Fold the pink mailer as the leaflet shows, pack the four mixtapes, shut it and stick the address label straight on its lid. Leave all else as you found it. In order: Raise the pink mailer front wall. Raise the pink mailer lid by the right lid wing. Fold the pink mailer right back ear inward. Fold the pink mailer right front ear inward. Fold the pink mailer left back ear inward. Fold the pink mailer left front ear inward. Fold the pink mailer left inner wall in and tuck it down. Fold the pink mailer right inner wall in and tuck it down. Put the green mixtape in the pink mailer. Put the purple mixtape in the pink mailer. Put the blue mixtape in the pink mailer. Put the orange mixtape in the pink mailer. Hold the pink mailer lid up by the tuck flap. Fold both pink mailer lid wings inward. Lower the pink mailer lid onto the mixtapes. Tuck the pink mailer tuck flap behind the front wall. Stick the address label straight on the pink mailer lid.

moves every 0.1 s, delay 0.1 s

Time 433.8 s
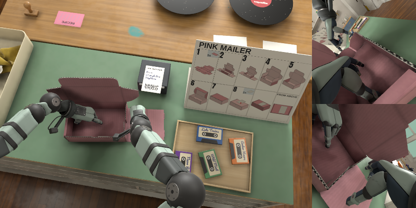C567 R486759341499600500487500599060t512490603i512589604m505537562r492534556e521672266 L439771343501600501400501500055t513508602i513417605m505463562r492467556e383697285

hold
hold
Lt500498500
hold
hold
Lt501499500i501509502
hold
hold
hold
Lt502499500i501508501
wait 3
Lt502499501
Li501509502
hold
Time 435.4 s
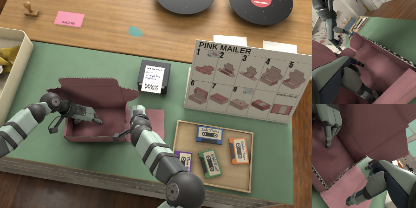C567 R486759341499600500487500599060t512490603i512589604m505537562r492534556e521672266 L440771343501600501400501500055t514508603i513417605m505463562r492467556e383697285

Lt503499500
hold
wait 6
R497499501501496500500t500508501i500497501
R495500502501492500500t500511498i500494502 L496505497
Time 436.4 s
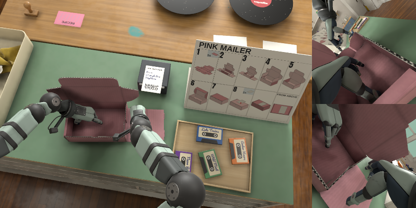C567 R485759341499600501485499599058t512491603i512589604m505537562r492534556e521672266 L440771343502600501400502500055t515508602i513417605m505463562r492467556e383697285

R493502502501488500500t500513492i500491499 L495504497
R492502502502485501500t500512488i500490494 L493503497
R493502502503484501500t500510489i500490490 L493503497t501500501
R495502503503483501500t501510494i500491488 L493503498t499500500
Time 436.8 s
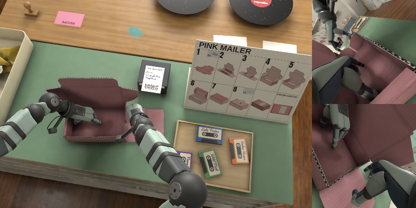C567 R483760343498600503465496594035t512508593i513575600m505537562r492534556e523675266 L438770342502600501400502500054t516507603i513418606m505463562r492467556e382696285

R496501502502483501500t501510497i500491492 L493503498t497502501
R498502501502483501500t501507499i501491496 L493502498i500507501
R500502500503484502500t500501500i500498499 L494502498t498502500
R501502499503484503500t501507498i502489497m500500499r500500498 L494502498t499501500i500506501
